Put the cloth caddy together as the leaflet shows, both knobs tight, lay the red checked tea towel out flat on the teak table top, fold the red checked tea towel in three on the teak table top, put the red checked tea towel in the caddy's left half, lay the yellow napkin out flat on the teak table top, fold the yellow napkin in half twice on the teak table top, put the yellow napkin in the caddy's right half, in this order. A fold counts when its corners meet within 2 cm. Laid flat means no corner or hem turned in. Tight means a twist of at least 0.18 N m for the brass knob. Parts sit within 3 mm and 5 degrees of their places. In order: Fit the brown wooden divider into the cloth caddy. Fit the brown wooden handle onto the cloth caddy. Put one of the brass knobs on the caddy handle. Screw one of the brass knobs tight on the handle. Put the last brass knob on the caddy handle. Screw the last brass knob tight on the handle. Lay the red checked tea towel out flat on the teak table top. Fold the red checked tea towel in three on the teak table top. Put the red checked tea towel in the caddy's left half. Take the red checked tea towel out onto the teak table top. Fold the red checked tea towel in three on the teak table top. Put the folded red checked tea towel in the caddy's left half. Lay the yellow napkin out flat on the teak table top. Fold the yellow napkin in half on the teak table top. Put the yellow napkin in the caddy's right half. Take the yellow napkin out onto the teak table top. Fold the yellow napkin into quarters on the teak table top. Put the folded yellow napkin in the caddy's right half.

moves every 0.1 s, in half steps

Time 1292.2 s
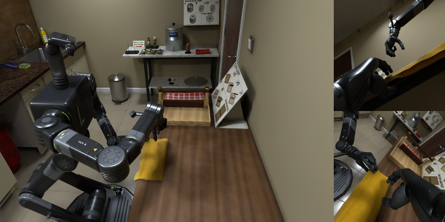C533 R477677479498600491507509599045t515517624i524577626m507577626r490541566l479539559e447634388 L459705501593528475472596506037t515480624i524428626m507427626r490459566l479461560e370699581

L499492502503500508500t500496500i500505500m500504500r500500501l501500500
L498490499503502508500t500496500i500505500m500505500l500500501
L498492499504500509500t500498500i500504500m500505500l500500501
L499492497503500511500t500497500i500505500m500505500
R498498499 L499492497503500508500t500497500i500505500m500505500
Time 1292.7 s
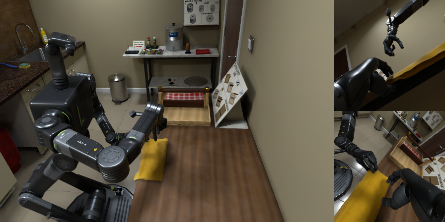C533 R477677479498600491507509599045t515517624i524577626m507577626r490541566l479539559e447634388 L459704501590536475465593509024t515474624i524434625m506434625r490459566l479461560e368698582

L500492500502500505500t500497500
Lt500497500i500503500m500503500
L500496500501500503500t500496500
L498496499501500503500i500502500m500503500
L498496499501500503500t500496500
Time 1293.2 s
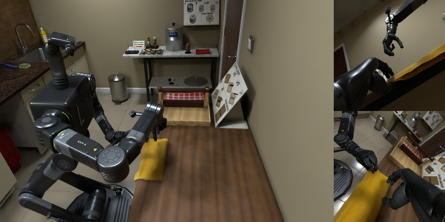C533 R477677479498600491507509599045t515517624i524577626m507577626r490541566l479539559e447634387 L459703501589540476462592510015t515469624i524439626m506439625r490459566l479461560e366697582

L498496499501500503500t500497499i500503499m500502499r500500499
L498494499t500493498i499505499m500504498r500500497l500500498
Lt501489496i499507498m499506497l501500497
Lr500500497
L500498500499500502500r500500497l501499497
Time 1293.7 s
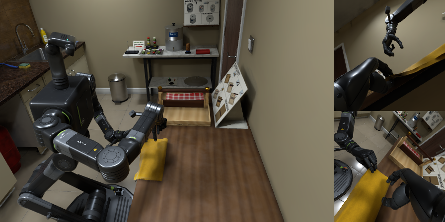C533 R477677479498600491507509599045t515517624i524577626m507577626r490541566l479539559e447634387 L458702501588541476460591510001t516460622i523445624m506445623r490459563l479461557e366697582

Lt500495499r500500497
L499498502r500500497l500500498
Li499503499m500503500r500500497l500500498
L502498501i499504499l500500498
L500496500t501495498r500499497l500499498
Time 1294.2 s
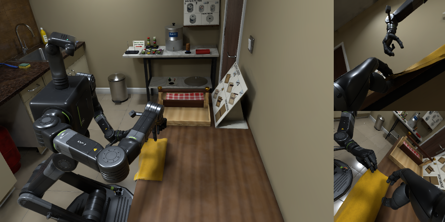C533 R477677479498600491507509599045t515517624i524577626m507577626r490541566l479539559e447634387 L458702501588542476460591510000t515460622i523445624m506445624r490460559l479460554e366697582

Lt501494498i500505499m500504499l500499498
hold
Lt500497499i500503499m500502499r500499499l500499499
Lt500499500i500501500m501500500
Lr500499500l500500501
Lt500499500m500501500r500500501
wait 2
Lt500498500i499502500r499500501
R501498503 L500498500l501500501
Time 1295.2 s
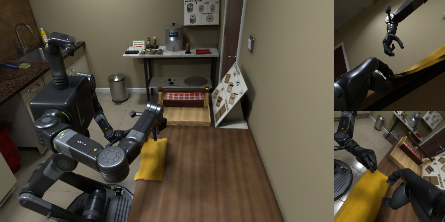C533 R477677479498600491507509599045t515517624i524577626m507577626r490541566l479539559e447634387 L458702501588541476460591510001t516462623i523446625m506446624r490458558l478459553e365697582

R503500508498500499500 L500496500502500501500
R505500516496500498500 L500494500t500497500i500503499m500502500
R506502523496500500500 L500492500501500503500t500497499
R506500528496500500500 L500492500t500496499
R507500531494500499500e516486533 L498492499501500503500i500503499m500503499
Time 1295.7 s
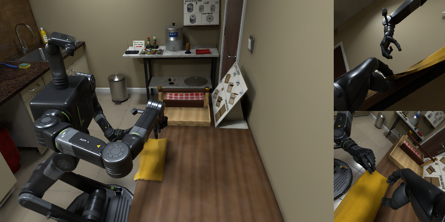C533 R478677483498599488507512599045t515517624i524577626m507577626r490541566l479539559e450633392 L458701501587543476458590510000t516462624i524447625m506446625r490458559l479459553e365697582

R507500531494500499500 L499490497501500503500
R506502532494500499500 L499488497500500504500i499503499
R505506530493500501500 L499486497503500504500
R506504528493500501500 L499484497505502503500
R504504527493502501500 L501484498511506501500
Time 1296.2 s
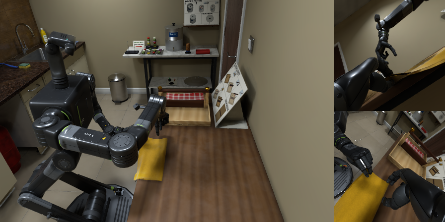C533 R479678491498598482507518598045t515517624i524577626m507577626r490541566l479539559e454631401 L458698500585546476456589513000t516462624i523447625m506447625r490458559l479459553e364697581

R504504527494502499500 L501484498516508499500
R504504527494502499500 L502482496519510499500
R504506527493502501500 L503482495520512497500
R505508525493502501500 L503482495520512497500
R503508524493502501500 L504482493520512497500
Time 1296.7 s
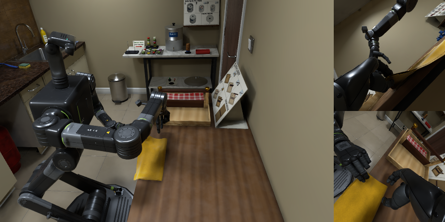C533 R481680497497597476509524597045t515517624i524577626m507577626r490541566l479539559e456630411 L459694499584549476459586531000t516462624i523447625m506447625r490458559l479459553e366695585

R503508524494502499500 L505480491521512499500
R502508522494502499500 L505480491521512499500
R501510521493502501500 L505480491519512499500
R500508518 L503480490517512498500
R499506515496500500500 L505482491514510498500
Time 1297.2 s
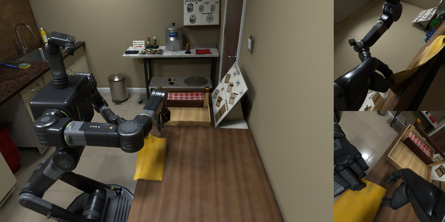C533 R481683503496596471510530595045t515517624i524577626m507577626r490541566l479539559e458630419 L460690497582551476464580549000t516462624i523447625m506447625r490458559l479459553e373692590

R500506509496500500500 L504486493513508498500
R500504504 L501492494
L499494497504502500500
L499496497
hold
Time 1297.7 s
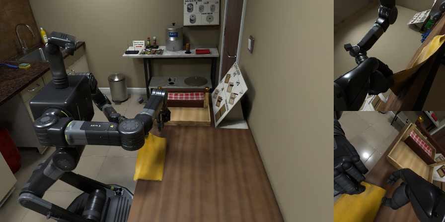C533 R481684504496595469510531594045t515517624i524577626m507577626r490541566l479539559e458630421 L461688497582552477466577554000t516462624i523447625m506447625r490458559l479459553e378690592

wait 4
L499498497
hold
hold
R497502501499500502500t500499500 L499498497
R495506502496500503500i500501500 L499496497
R493512501493500505500 L499496497501500498500
R493516501489500508500t500498500i500502500m500501500e502496522 L499496497503502499500
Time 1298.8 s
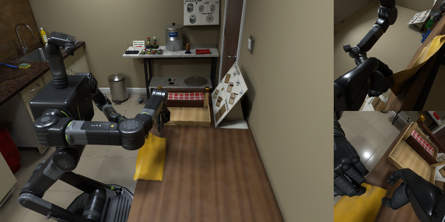C533 R480685504494594467510534594046t515517624i524577626m507577626r490541566l479539559e458630423 L461688496582552477466577554000t516462624i523447625m506447625r490458559l479459553e378691592

R490518502488500510500 L502496496503502499500
R492518503486498509500m500502500 L504494497503502499500
R492520503486498510500i500501500 L504494497504502497500
R494522503487500511500 L502494496505502498500
R495522502488500510500 L500494496505504498500
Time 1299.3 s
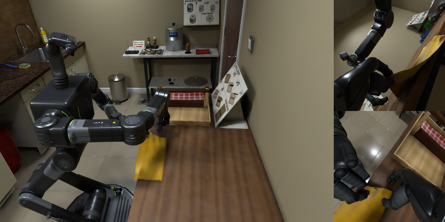C533 R478690505486589456506545589049t515515624i524579626m507579626r490541566l479539559e459631431 L462687496582552477468576557000t516462624i523447625m506447625r490458559l479459553e381690593

R495524497490498506500 L500494496505504498500
R495524493489498503500 L502494496506504497500
R494522490489500503500 L502492496508504497500
R495514488491500504500 L502492496505504498500
R496506487 L501496498504502500500
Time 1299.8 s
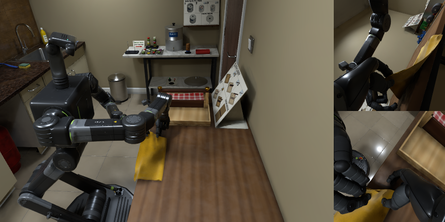C533 R477696503483584448503553585049t515515624i524579626m507579626r490541566l479539559e458634435 L462686495582552477471573561000t516462624i523447625m506447625r490458559l479459553e385688595

R495502484 L499498497503502499500
R495500479499500502500
R496498478
R497496476
R498498474
